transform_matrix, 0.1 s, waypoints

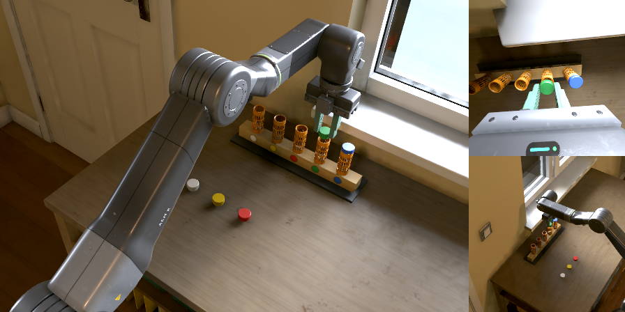R 782 -58 144, -1 0 -100, 1 -100 0, 28. Base. Camera -86 -402 940, 59 40 -70, 59 -81 3
matrix: 1.000 0.008 -0.005 0.782 0.008 -1.000 0.000 -0.058 -0.005 0.000 -1.000 0.144; gripper: 0.028
base: 0.000 0.000 0.000

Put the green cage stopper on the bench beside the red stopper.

matrix: 1.000 0.000 -0.001 0.779 0.000 -1.000 0.000 -0.058 -0.001 0.000 -1.000 0.148; gripper: 0.024
